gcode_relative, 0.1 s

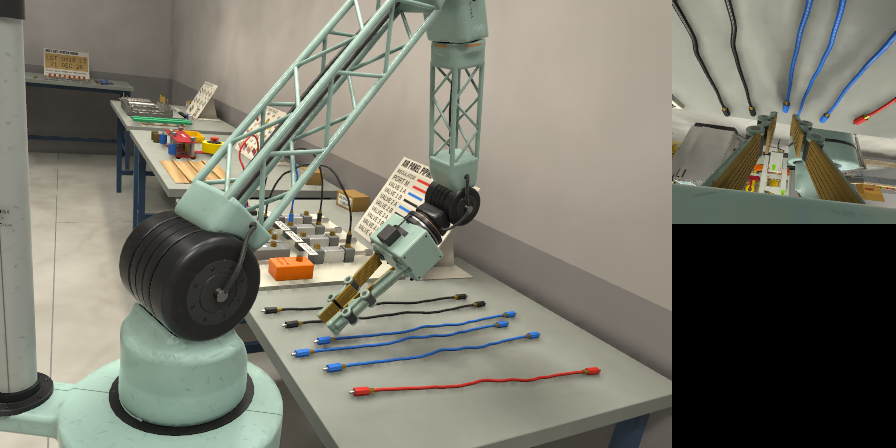R 335 -208 58, -34 63 -70, -88 -47 0, 29. Base. Camera -617 -176 534, 96 -1 -29, 3 -99 13

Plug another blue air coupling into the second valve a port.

G91 G1 X-0.2 Y0.8 Z-2.1 A-0.3 B-0.1 C0.2 S29.5
